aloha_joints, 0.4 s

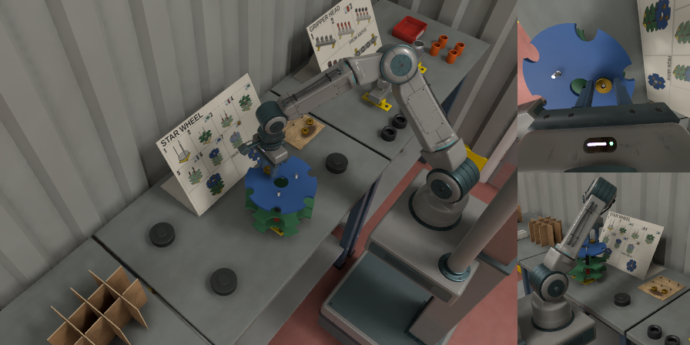R joints 7 41 60 93 -37 68 -15, 507 289 205, 0 1 -100, 97 -23 0, 37. Torso joints 557. Base. Camera -12 969 1308, 38 -47 -80, -76 -65 1
[0.113, 0.718, 1.039, 1.622, -0.654, 1.184, -0.262, 0.34, 0.557, 0.000, 0.000, 0.000]

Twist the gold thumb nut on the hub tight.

[0.187, 0.841, 1.228, 1.622, -0.823, 1.283, -1.078, 0.34, 0.558, 0.000, 0.000, 0.000]
